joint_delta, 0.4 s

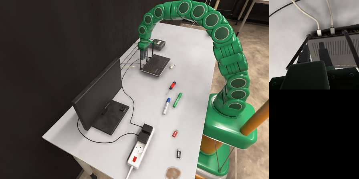R joints -8 12 17 16 -18 26 -6, 703 -110 119, -1 16 -99, -6 -99 -16, 25. Camera 328 800 764, 31 -63 -71, -90 -44 0

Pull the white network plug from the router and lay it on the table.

R487513499484514506488500
